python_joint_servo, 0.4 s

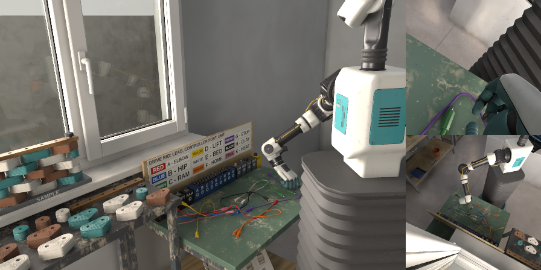R joints -35 62 91 87 -83 -139, 82 -493 28, -4 -3 -100, -67 74 0, 3, tips 17 34 106, 18 60 108, 7 43 74, -10 40 66, -21 39 60. Torso joints 385. Base. Camera 469 944 783, 1 -95 -30, -100 0 -4
arm.servo_j([-0.612, 1.082, 1.591, 1.513, -1.455, -2.434])
arm.gripper.move(0.003)
arm.move_thumb(0.017, 0.034, 0.106)
arm.move_index(0.018, 0.060, 0.108)
arm.move_middle(0.007, 0.043, 0.074)
arm.move_ring(-0.010, 0.040, 0.066)
arm.move_little(-0.021, 0.039, 0.060)
torso.move(0.385)
base.move(0.000, 0.000, 0.000)

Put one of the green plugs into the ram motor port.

arm.servo_j([-0.682, 1.209, 1.555, 1.752, -1.334, -2.303])
arm.gripper.move(0.011)
arm.move_thumb(0.017, 0.029, 0.107)
arm.move_index(0.017, 0.066, 0.107)
arm.move_middle(0.007, 0.043, 0.073)
